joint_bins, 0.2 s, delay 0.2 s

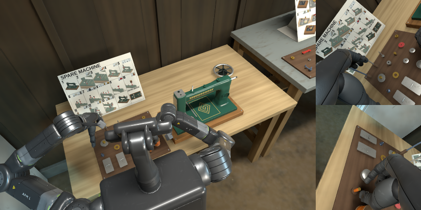R joints 41 33 -31 129 -110 92 166, 360 -82 67, 0 0 -100, 20 98 0, 8, tips 15 31 124, 16 63 126, 6 43 74, -10 40 66, -21 39 60. L joints 95 44 -50 132 81 -101 56, 384 123 266, 0 0 -100, -91 42 0, 96, tips 15 12 123, 21 -106 124, 4 -106 125, -13 -107 122, -28 -104 102. Torso joints 205. Base. Camera -244 28 1036, 64 -19 -75, -37 -93 -8

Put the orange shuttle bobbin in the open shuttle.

126 128 127 127 125 126 126 21 128 128 128 128 128 128 128 128 128 128 128 128 128 128 128 128 128 128 128 128 128 128 255 128 128 128 128 128 128 128 128 128 128 128 128 128 128 128 128 128 128 128
